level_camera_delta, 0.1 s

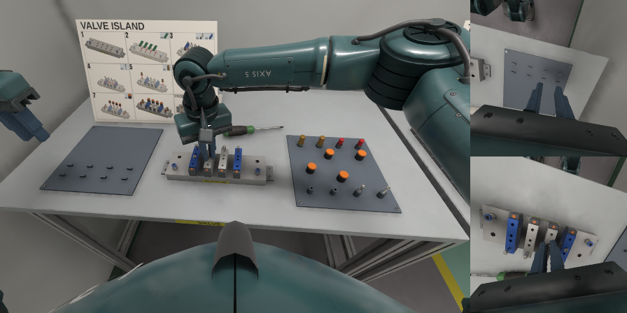R -66 364 335, 0 100 -1, -91 0 -42, 8. L -410 273 307, 0 100 0, -100 0 7, 24. Base. Head 0 48. Camera 428, 0 74 67, 100 0 0

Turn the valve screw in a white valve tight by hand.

R500501500500551499492 L500500500 B500500500
